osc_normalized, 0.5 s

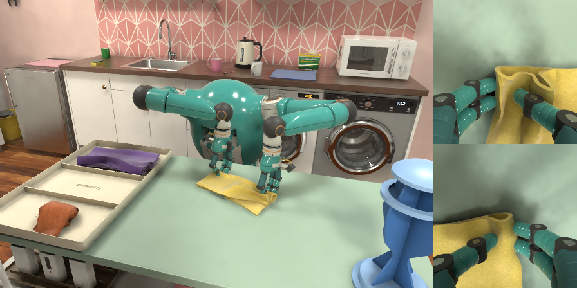R 410 82 819, 2 -2 -100, -91 42 -3, 17, tips 0 -17 144, 12 17 147, -12 18 147. L 504 274 820, 3 -1 -100, 91 -42 3, 17, tips 0 18 145, 12 -17 147, -12 -17 147. Base. Camera 1433 366 1408, -88 -26 -41, -29 96 1

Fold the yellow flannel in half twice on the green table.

[0.033, -0.018, 0.005, -0.002, -0.009, 0.001, 0.96, 0.000, 0.038, -0.010, 0.000, -0.038, -0.011, 0.000, -0.041, -0.009, 0.032, -0.015, 0.005, -0.006, -0.008, -0.011, 1.00, 0.000, -0.085, -0.032, 0.000, 0.070, -0.020, 0.000, 0.067, -0.019, 0.000, 0.000, 0.000]
